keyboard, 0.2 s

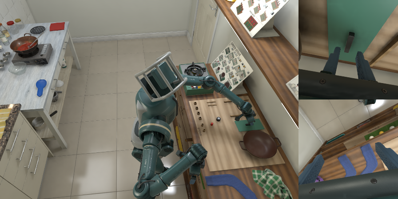R 209 1093 459, 0 100 0, 16 0 99, 110. L 739 1328 934, 47 88 5, -10 0 99, 34. Base. Camera 1390, -1 75 66, 100 1 0

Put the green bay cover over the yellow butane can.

-
